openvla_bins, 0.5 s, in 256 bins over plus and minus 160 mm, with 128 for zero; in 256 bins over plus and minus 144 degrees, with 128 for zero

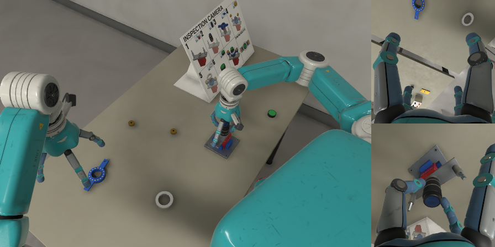R 137 11 1000, 0 62 79, -89 -36 29, 40, tips 0 -27 123, 94 0 110, 0 26 123, -96 0 108. L -257 82 644, 0 62 78, 78 -49 39, 126, tips 0 73 123, 73 0 123, 0 -73 123, -73 0 123. Camera 897, 0 -62 -78

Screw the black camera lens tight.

128 128 129 128 110 105 79 128 128 128 128 128 128 128 128 128 128 128 128 128 128 128 128 128 128 255 128 128 128 128 128 128 128 128 128 128 128 128
